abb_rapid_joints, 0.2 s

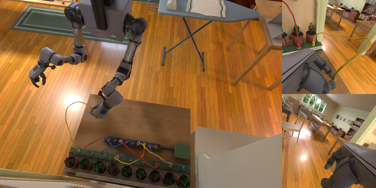R joints 11 3 127 -19 -89 29, 498 -342 180, 31 -3 -95, 79 -55 27, 11, tips 15 28 125, 22 64 126, 5 43 74, -11 40 66, -27 38 59. L joints 29 -10 101 27 -100 26, 563 67 148, -25 -65 -72, -97 13 21, 0, tips 15 -36 124, 21 -56 125, 5 -45 63, -12 -43 55, -28 -40 51. Torso joints 458. Base. Camera 907 450 1158, -47 -10 -87, -26 96 3
T_ROB_R: MoveAbsJ [11.1,2.7,127.2,-18.7,-88.7,29.4], vmax, fine, tool0;
T_ROB_R: g_MoveTo 10.8;
T_ROB_R: Set_thumb [15.1,28.0,124.7];
T_ROB_R: Set_index [22.0,64.5,125.7];
T_ROB_R: Set_middle [5.0,43.2,73.8];
T_ROB_R: Set_ring [-11.3,40.3,65.7];
T_ROB_R: Set_little [-27.1,38.0,59.5];
T_ROB_L: MoveAbsJ [28.9,-9.9,100.8,27.2,-99.9,25.6], vmax, fine, tool0;
T_ROB_L: g_MoveTo 0.0;
T_ROB_L: Set_thumb [14.8,-36.0,123.8];
T_ROB_L: Set_index [21.2,-55.8,125.4];
T_ROB_L: Set_middle [5.0,-44.5,62.9];
T_ROB_L: Set_ring [-11.8,-43.3,55.3];
T_ROB_L: Set_little [-27.8,-40.2,50.9];
Set_torso [457.6];
Set_base [0.0,0.0,0.0];

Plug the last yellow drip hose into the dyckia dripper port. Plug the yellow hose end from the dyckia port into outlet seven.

T_ROB_R: MoveAbsJ [11.1,2.0,127.2,-19.2,-88.6,29.1], vmax, fine, tool0;
T_ROB_R: Set_thumb [15.1,28.1,124.7];
T_ROB_R: Set_index [22.0,64.3,125.3];
T_ROB_R: Set_middle [5.0,43.2,73.9];
T_ROB_R: Set_ring [-11.4,40.3,65.8];
T_ROB_R: Set_little [-27.2,38.0,59.2];
T_ROB_L: MoveAbsJ [28.9,-9.4,100.8,27.5,-100.0,25.7], vmax, fine, tool0;
T_ROB_L: g_MoveTo 0.2;
T_ROB_L: Set_thumb [21.3,-58.8,114.2];
T_ROB_L: Set_index [19.2,-32.7,114.3];
T_ROB_L: Set_middle [5.0,-44.5,62.8];
T_ROB_L: Set_ring [-11.7,-42.9,55.7];
T_ROB_L: Set_little [-27.6,-40.3,50.9];
Set_base [-7.1,-31.3,0.0];
